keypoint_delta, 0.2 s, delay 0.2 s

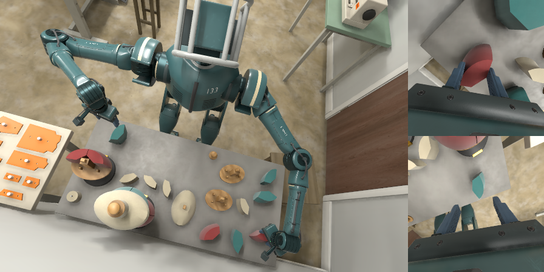R -267 840 359, 0 100 0, -92 0 39, 68. L 429 1009 -94, 0 100 0, -45 0 89, 46. Base. Camera 1835, 14 93 34, 99 -15 0

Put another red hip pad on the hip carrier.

R500500500 L498477501506499491496499510 B500500500
